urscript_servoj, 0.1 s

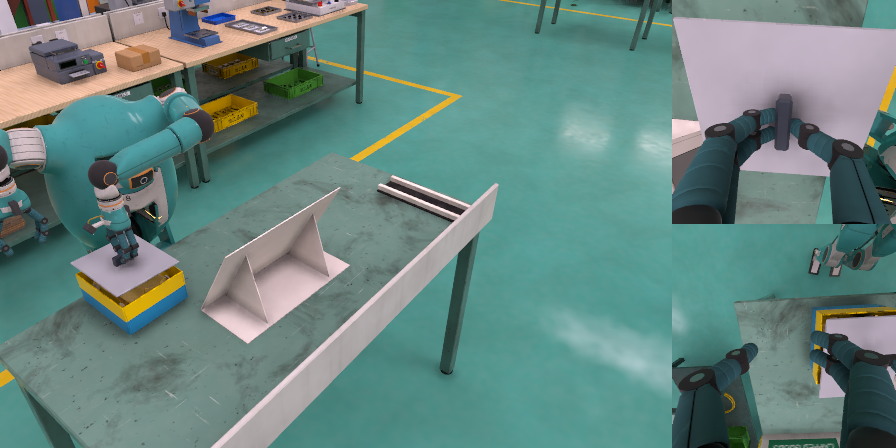R joints 128 103 -106 123 114 -91 -58, 322 -355 260, 0 0 -100, -17 99 0, 58, tips 0 -38 145, 12 37 147, -12 37 147. L joints 111 13 -80 76 -80 82 -85, 398 -157 164, 6 -4 -100, -98 -17 -5, 10, tips 0 13 144, 12 -14 146, -12 -14 146. Torso joints 488. Base. Camera 1618 -497 1052, -61 55 -57, 67 74 0
servoj([2.2391, 1.7957, -1.8422, 2.1402, 1.9874, -1.5910, -1.0165]) # right
rq_move(138) # right
set_thumb([0.000, -0.038, 0.145]) # right
set_index([0.012, 0.037, 0.147]) # right
set_middle([-0.012, 0.037, 0.147]) # right
servoj([1.9344, 0.2202, -1.3997, 1.3237, -1.3901, 1.4266, -1.4858]) # left
rq_move(236) # left
set_thumb([0.000, 0.013, 0.144]) # left
set_index([0.012, -0.014, 0.146]) # left
set_middle([-0.012, -0.014, 0.146]) # left
set_torso([0.488])
set_base([0.000, 0.000, 0.0000])

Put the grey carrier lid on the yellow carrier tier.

servoj([2.2262, 1.7973, -1.8462, 2.1460, 1.9773, -1.5784, -1.0182]) # right
rq_move(136) # right
servoj([1.9192, 0.2469, -1.4130, 1.3910, -1.4343, 1.3761, -1.4440]) # left
rq_move(255) # left
set_thumb([0.000, -0.013, 0.130]) # left
set_index([0.012, 0.009, 0.134]) # left
set_middle([-0.012, 0.008, 0.136]) # left
